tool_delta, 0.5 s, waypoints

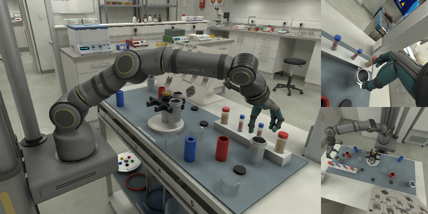R 307 329 571, 0 100 -1, 97 0 23, 59, tips 13 3 105, 18 75 105, 3 75 106. Base. Camera 462, 0 42 91, 100 -1 0

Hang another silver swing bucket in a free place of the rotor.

R501499537499501499501t500500500i500500500m500499500
